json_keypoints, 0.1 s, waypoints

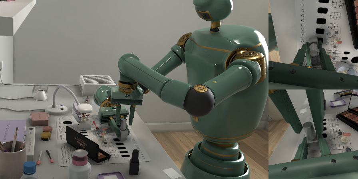R 537 140 769, -21 90 -38, 98 22 0, 27. L 535 143 814, 0 0 -100, 99 -15 0, 36. Camera 824 1130 1243, -29 -91 -28, -96 27 10
{"right": {"points": [561.5, 31.6, 814.0, 513.7, 134.7, 768.9, 559.8, 145.2, 768.9]}, "left": {"points": [535.3, 142.5, 933.8, 562.8, 138.6, 813.7, 507.1, 146.8, 813.9]}}

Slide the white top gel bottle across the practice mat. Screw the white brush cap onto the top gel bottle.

{"right": {"points": [561.4, 32.0, 814.2, 527.0, 137.8, 768.1, 546.8, 142.3, 768.1]}, "left": {"points": [535.9, 142.6, 932.1, 545.5, 141.4, 812.1, 525.4, 144.4, 812.1]}}
